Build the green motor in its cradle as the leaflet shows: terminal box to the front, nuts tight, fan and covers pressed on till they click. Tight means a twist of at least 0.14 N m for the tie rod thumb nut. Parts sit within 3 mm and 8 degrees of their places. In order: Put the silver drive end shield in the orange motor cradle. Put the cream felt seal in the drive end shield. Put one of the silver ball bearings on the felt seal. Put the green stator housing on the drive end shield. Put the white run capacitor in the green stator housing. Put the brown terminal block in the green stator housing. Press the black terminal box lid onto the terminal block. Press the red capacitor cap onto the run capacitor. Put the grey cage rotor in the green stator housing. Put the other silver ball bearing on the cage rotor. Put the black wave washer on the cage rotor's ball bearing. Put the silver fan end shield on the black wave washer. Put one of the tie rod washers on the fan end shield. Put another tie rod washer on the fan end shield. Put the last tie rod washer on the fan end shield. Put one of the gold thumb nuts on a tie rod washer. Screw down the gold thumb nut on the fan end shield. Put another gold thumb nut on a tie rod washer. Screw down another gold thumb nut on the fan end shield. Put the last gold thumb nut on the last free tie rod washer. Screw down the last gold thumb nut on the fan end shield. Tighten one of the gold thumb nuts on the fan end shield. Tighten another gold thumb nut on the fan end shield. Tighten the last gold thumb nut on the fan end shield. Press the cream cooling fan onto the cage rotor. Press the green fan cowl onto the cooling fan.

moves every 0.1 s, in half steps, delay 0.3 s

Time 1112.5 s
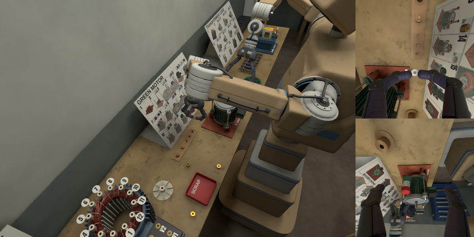C550 R563673461470584455583499444126t500425646i500574647e622595529 L504690412499600501410499543010t500514630i500487630e512594363

L526448504498514500500
L524448504498514500500
L522450506500512498500
L522450508500512498500
L526454508500514500500
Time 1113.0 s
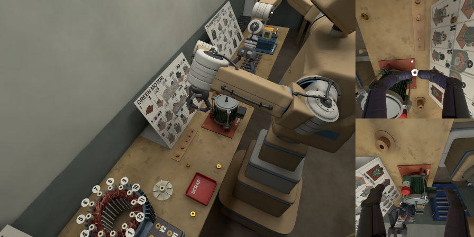C550 R563673461470584455583499444126t500425646i500574647e621595529 L510677413499600501416499554010t500514630i500487630e514584363

L532458508500514500500
L536468511500516500500
L542478515500518498500
L544486517500518500500
L548490517500520500500
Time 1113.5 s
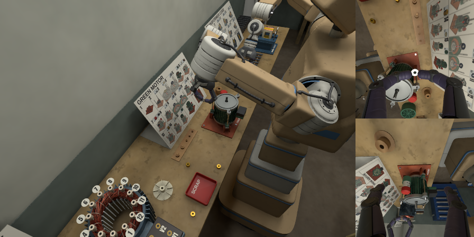C550 R563673461470584455583499444126t500425646i500574647e621595529 L517665416500600501423499563010t500514630i500487630e518577364

L550494519500520500500
L552496521500520498500
L552496521500520498500
L550494519500518500500
L550494517500518500500
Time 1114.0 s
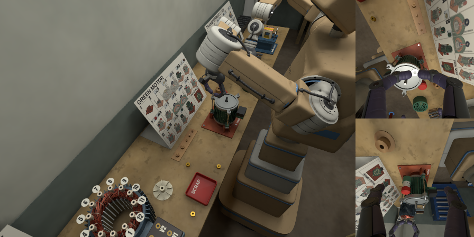C550 R563673461470584455583499444126t500425646i500574647e621595529 L527663421500600501434499575010t500514630i500487630e521575369

L550498517500520500500
L550500517502518500500
L550502519502518500500
L550506519500516498500
L552510519500514498500e530502534
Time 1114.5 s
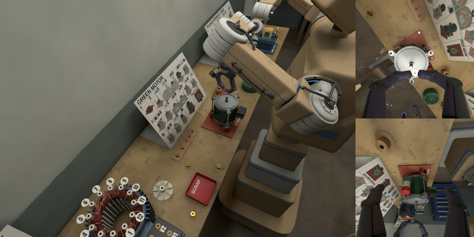C550 R563673461470584455583499444126t500425646i500574647e621595529 L542662427500600500449500586010t500514630i500487630e528574378

L552512517500514500500e530504532
L546514513502514500500e524508530
L534522510502510500500e514516526
L518526506
L506524502
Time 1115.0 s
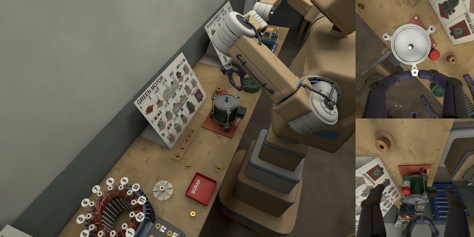C550 R563673461470584455583500444126t500425646i500574647e621595529 L555665433500600500462500592010t500514630i500487630e535575386

L502518498
L502510496
hold
hold
hold
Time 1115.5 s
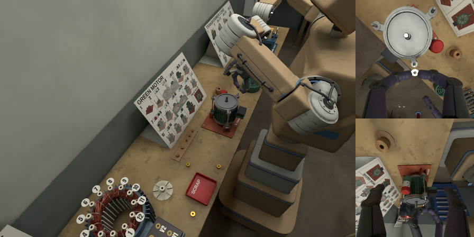C550 R563673461470584455583499444126t500425646i500574647e621595529 L558671434500600501464499593010t500514630i500487630e535579389

Lt500496498i500504499
hold
hold
L498502496
L498506496
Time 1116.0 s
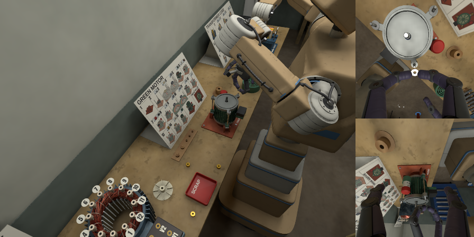C550 R563673461470584455583500444126t500425646i500574647e621595529 L558671434500600501464499593010t500513630i500486631e535579389

L498508494i500506497
L498508494
L500508496
L502510496
L502508498
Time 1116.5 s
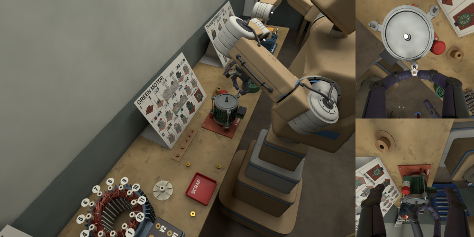C550 R563673461470584455583499444126t500425646i500574647e621595529 L558673434500600501464499593010t500513630i500486631e535580389

L502506498
hold
hold
hold
hold
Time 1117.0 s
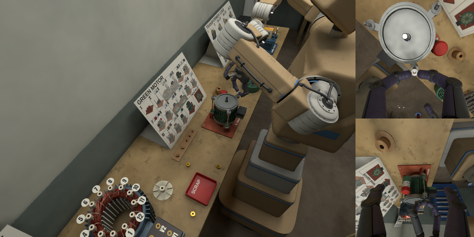C550 R563673461470584455583500444126t500425646i500574647e621595529 L558676434500600501464499593010t500513630i500486631e535581390

hold
L500498496
L500500496
hold
L500500496
hold
L500500498
L500500498
Lt500499500i500503499
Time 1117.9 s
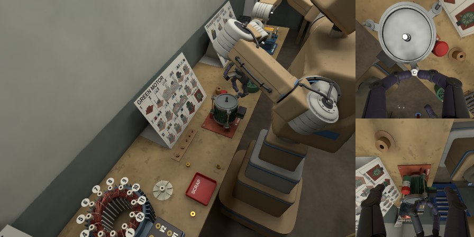C550 R563673461470584455583499444126t500425646i500574647e621595529 L558676434500600501464499593010t500513630i500486631e534582390

L502500496t500498502i500502502
Lt500498502i500502502
Lt500497501i500503502
Lt500496500
Lt500499499i500501500
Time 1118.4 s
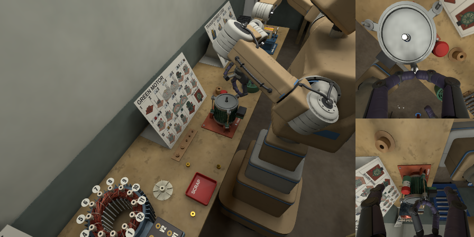C550 R563673461470584455583500444126t500425646i500574647e621595529 L558677434500600501464499593000t500509629i500493629e534582390

Lt500498497i500503498
hold
Lt500496498i500504498
hold
hold
Lt500498499i500501500
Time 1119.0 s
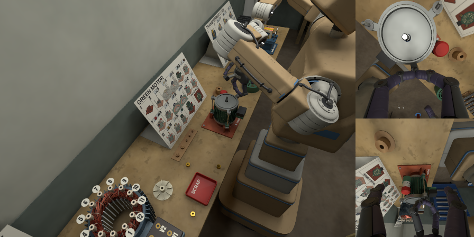C550 R563673461470584455583499444126t500425646i500574647e621595529 L558677434500600501464499593000t500508630i500495629e534582390

Lt500506500i500493501
Lt500515502i500483502
Lt500517501i500481502
Li500485501
hold
Li500497500
hold
Lt500500499
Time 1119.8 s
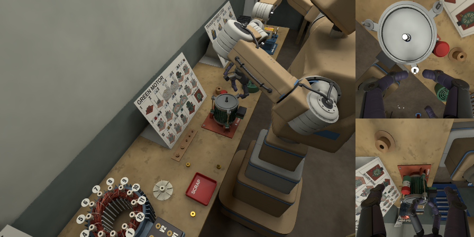C550 R563673461470584455583500444126t500425646i500574647e621595529 L558677434500600501464499593030t500525631i500477631e534582390

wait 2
L500496498
L500492498
L502486496
L502478496
L502470496
L502466496
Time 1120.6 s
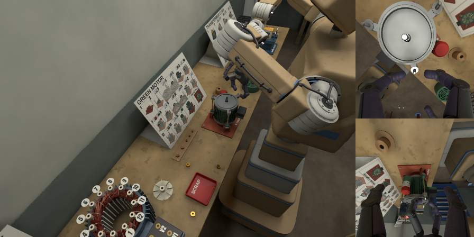C550 R563673461470584455583499444126t500425646i500574647e621595529 L557676434500600501464499593035t500526630i500475631e534581390

L502462496
L502464496
L500468498
L500476498
L502486498
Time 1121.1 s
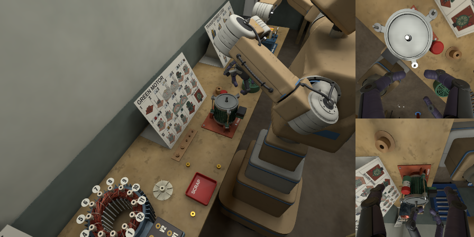C550 R563673461470584455583499444126t500425646i500574647e621595529 L558668434500600501464499593035t500526630i500475631e535576388

L502492496
hold
hold
hold
hold
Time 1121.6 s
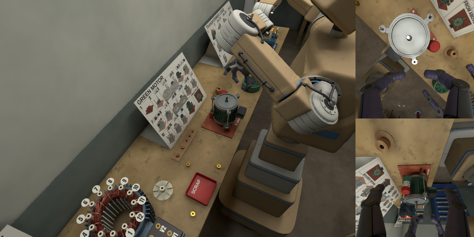C550 R563673461470584455583499444126t500425646i500574647e621595529 L558664434500600501464499593035t500526630i500475631e536574387

Lt500500501
Lt500505506i500494505
Lt500517514i500479515
Lt500535516i500463516
Lt500540509i500460509
hold
Lt500514499i500487499
Lt500505499
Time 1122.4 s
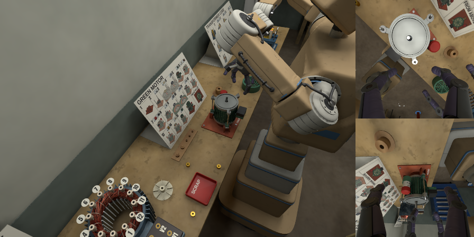C550 R563673461470584455583500444126t500425646i500574647e621595529 L558664434500600501464499593105t500560648i500439648e536575387

hold
Lt500495500i500506500
L498496486500494500500t500487500i500512500
L492494472500486500500i500511500
L485492454500476500500t500491499i500510499
L481488444500470500500t500494500i500510500
L481488440500466500500t500495500i500511500
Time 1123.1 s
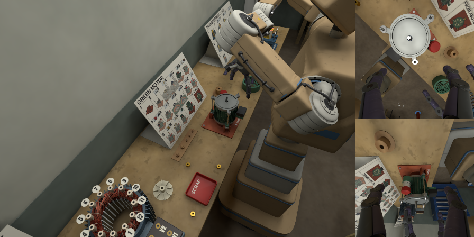C550 R563673461470584455583499444126t500425646i500574647e621595529 L557664433500600501462499592113t500565647i500435647e534574385

L481488438498466500500t500495500i500511500
L479490438498466500500t500494500i500511500
L479492440498466500500t500493500i500511500
L479496438500466500500t500492500i500511500e473498446
L479500438500470500500t500492500i500512500e475496446
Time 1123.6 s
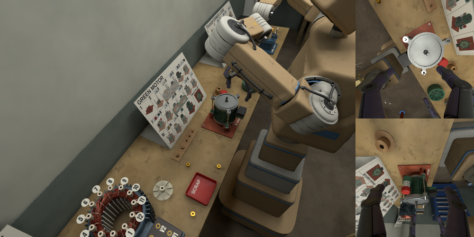C550 R563673461470584455583500444126t500425646i500574647e621595529 L552662419500600501438499578087t500555646i500451647e525573373

L477506438498470500500t500492500i500512500e481490446
L477510442498470498500t500492500i500512500e485492448
L477510442498470498500t500492500i500506500e483500444
L477508442500470500500t500488500i500506500e481508444
L475508440500470500500t500488500e481512444
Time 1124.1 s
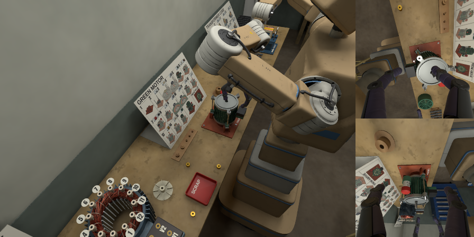C550 R563673461470584455583500444126t500425646i500574647e621595529 L546662405499600501420499559061t500544646i500466647e520572362

L475510442500470500500t500499499i500504499
L477512444498470500500t500496499i500509498
L481514446498470500500i500503499
L483516448500470500500t500492499i500507498
L485520452500472500500t500497501i500495501e495514454
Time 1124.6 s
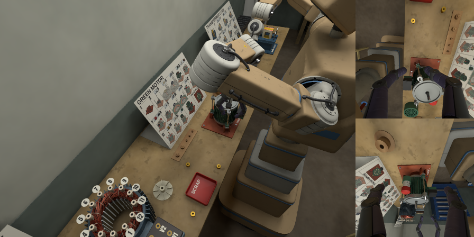C550 R563673461470584455583499444126t500425646i500574647e621595529 L540665390500600502406499535038t500529646i500475647e515574347

L487526460498476500500i500495501e516474478
L492526472498480500500t500501501e546418513
L492526476500482500500e571392545
L490528472500478500500e551430539
L487534464500474500500e502500506
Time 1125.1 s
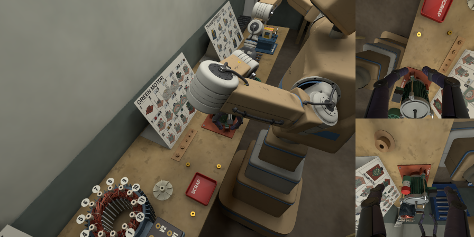C550 R563673461470584455583500444126t500425646i500574647e621595529 L535672377500600501400500509032t500525646i500477646e517570337

L487540460500472500500e466544474
L485544458500472500500e455562461
L485546458502470502500e459570453
L487546458500472502500e465570448
L489548464500476502500e471568454
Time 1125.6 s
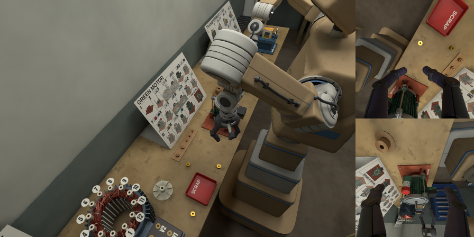C550 R563673461470584455583499444126t500425646i500574647e621595529 L532681369500600500401500487033t500525646i500475646e518568337

L490550470500480502500e475568464
L492552480500488502500e480570474
L494556486e482576478
L498554492500498500500e486572484
L500548496e488564490
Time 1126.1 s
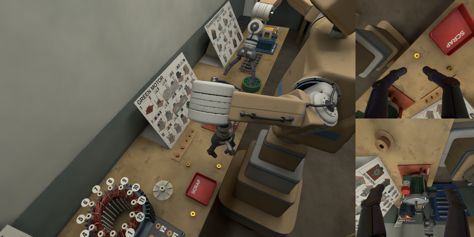C550 R563673461470584455583500444126t500425646i500574647e621595529 L528694360500600501406500466033t500525646i500475646e510587326

L502536498e494550494
L504524498e496536496
L504514498e498522498
Le500508498
hold
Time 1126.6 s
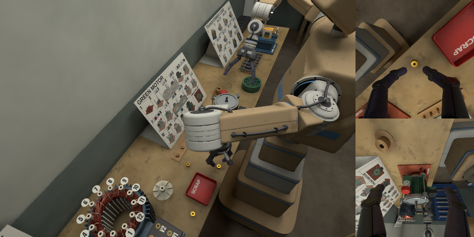C550 R563673461470584455583500444126t500425646i500574647e621595529 L527707358500600500407500464033t500525646i500475646e508602323

hold
hold
hold
hold
hold
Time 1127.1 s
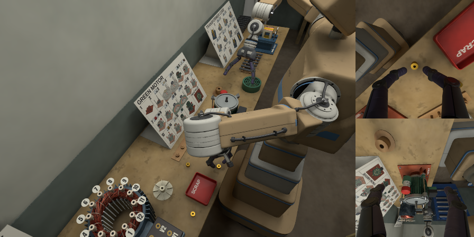C550 R563673461470584455583500444126t500425646i500574647e622595529 L527708358500600501407500464033t500525646i500475646e508603322

L502498502
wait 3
L502500500t500498500i500501500
L502502500t500495499i500506499e500512496
L504506500t500496500i500504500e500520494
L504510498t500496499i500505499e498522494
L504512498t500501500i500499500e500520496
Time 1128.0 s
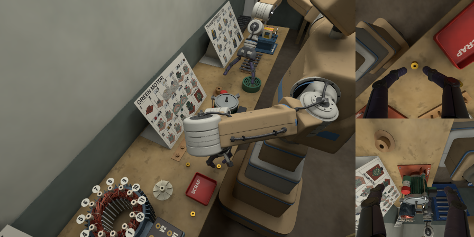C550 R563673461470584455583500444126t500425646i500574647e622595529 L527709359500600501407500464032t500524646i500476646e508604322

L504512498t500500501i500500501e500520494
L502510498t500500501e502520492
L502508498e502518492
L502506500e502516496
L502502500e502512496
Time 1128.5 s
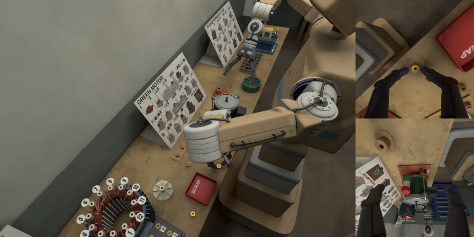C550 R563673461470584455583499444126t500425646i500574647e621595529 L528712359500600501407500464026t500521646i500479646e508609320

hold
hold
L502498500
hold
hold
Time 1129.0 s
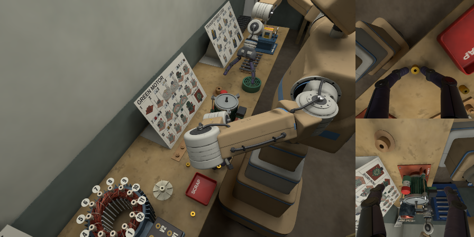C550 R563673461470584455583499444126t500425646i500574647e621595529 L528713359500600501407500464024t500521647i500480647e509611319

L502498498
L502500498e502510494
hold
hold
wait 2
Lt500494500i500506500
